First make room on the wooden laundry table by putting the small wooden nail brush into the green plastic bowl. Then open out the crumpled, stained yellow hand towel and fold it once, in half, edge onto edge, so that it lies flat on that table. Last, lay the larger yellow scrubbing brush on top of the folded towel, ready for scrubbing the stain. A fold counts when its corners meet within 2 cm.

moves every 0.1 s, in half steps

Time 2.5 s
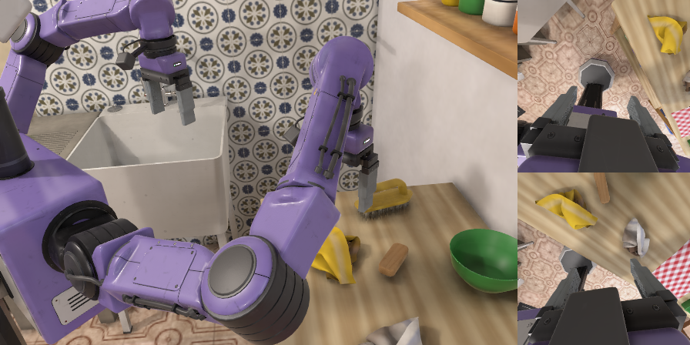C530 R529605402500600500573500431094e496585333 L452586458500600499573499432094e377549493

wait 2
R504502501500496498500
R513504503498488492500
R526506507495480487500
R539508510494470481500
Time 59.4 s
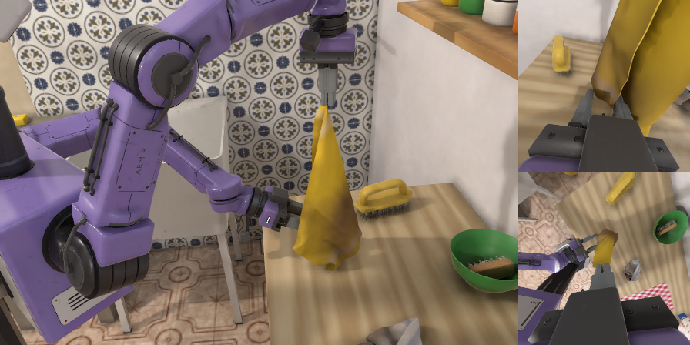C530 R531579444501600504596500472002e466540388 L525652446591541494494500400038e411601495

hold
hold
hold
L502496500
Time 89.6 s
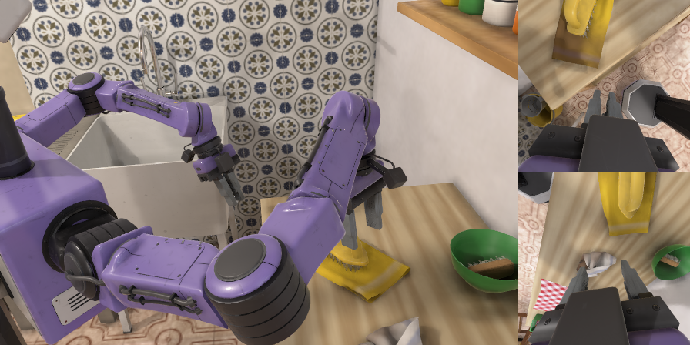C530 R540626401510599490574499567062e496587333 L479646463535591478430510430014e386590517

hold
hold
R500500498
hold
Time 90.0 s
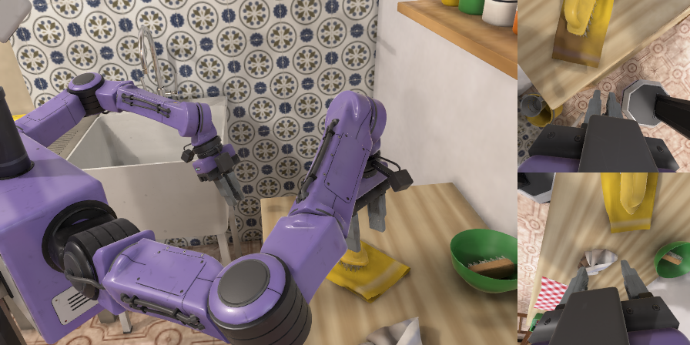C530 R540625399509599490574500567062e496590332 L479646464535591478430510430014e387590517

hold
hold
hold
hold
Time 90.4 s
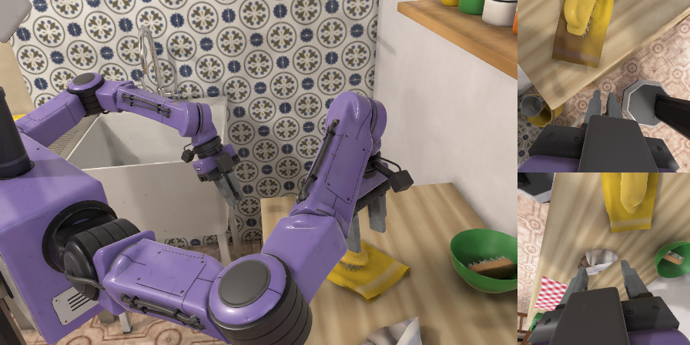C530 R540625399509599490574500567062e496590332 L479646464535591478430510430014e387590517

hold
hold
hold
hold
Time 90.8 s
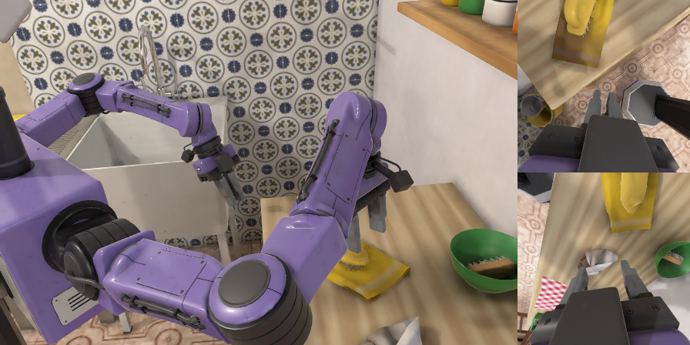C530 R540625399509599490574500567062e496590332 L479646464535591478429510430014e387590517

done
